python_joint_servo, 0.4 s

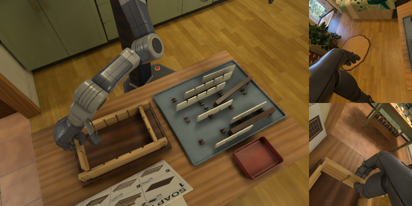R joints 40 52 46 65 -62 -76 41, 240 -738 132, -3 -1 -100, -55 -83 3, 7, tips 14 35 124, 23 57 126, 6 57 126, -10 42 56, -22 42 51. L joints -12 41 -4 110 -8 -115 10, 493 113 266, 0 0 -100, -100 0 0, 96, tips 15 12 123, 21 -106 124, 4 -106 125, -13 -107 122, -28 -104 102. Torso joints 670. Base. Camera 603 -761 759, -32 40 -86, 83 55 -5
right.servo_j([0.696, 0.916, 0.796, 1.141, -1.076, -1.321, 0.719])
right.gripper.move(0.007)
right.move_thumb(0.014, 0.035, 0.124)
right.move_index(0.023, 0.057, 0.126)
right.move_middle(0.006, 0.057, 0.126)
right.move_ring(-0.010, 0.042, 0.056)
right.move_little(-0.022, 0.042, 0.051)
left.servo_j([-0.214, 0.716, -0.063, 1.928, -0.136, -2.013, 0.176])
left.gripper.move(0.096)
left.move_thumb(0.015, 0.012, 0.123)
left.move_index(0.021, -0.106, 0.124)
left.move_middle(0.004, -0.106, 0.125)
left.move_ring(-0.013, -0.107, 0.122)
left.move_little(-0.028, -0.104, 0.102)
torso.move(0.670)
base.move(0.000, 0.000, 0.000)

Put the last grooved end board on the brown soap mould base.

right.servo_j([0.711, 0.929, 0.791, 1.096, -1.096, -1.331, 0.740])
right.gripper.move(0.000)
right.move_thumb(0.017, 0.056, 0.116)
right.move_index(0.021, 0.045, 0.121)
right.move_middle(0.005, 0.048, 0.121)
right.move_ring(-0.011, 0.042, 0.056)
